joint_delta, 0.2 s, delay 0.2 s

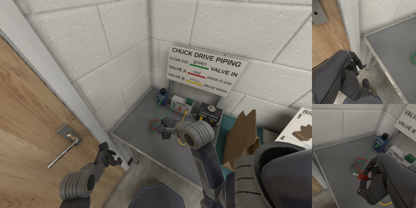R joints -54 -3 38 139 3 -96 32, 355 -96 178, 3 35 -94, 99 -12 -1, 3, tips 18 34 105, 19 58 108, 7 46 63, -11 43 55, -22 43 50. L joints 0 -30 -7 136 -1 -72 59, 316 129 93, 13 -57 -81, -75 -59 30, 15, tips 17 -26 106, 17 -68 107, 6 -43 74, -10 -40 66, -22 -39 59. Torso joints 616. Base. Camera 108 -16 674, 65 -14 -74, -20 -98 0

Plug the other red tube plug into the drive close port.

R509475488514391489628498t501506497i501490495m500500500r501500501l500500500 L500500500500500500500501t500500500m500500500r500500500l500500500 B500500500
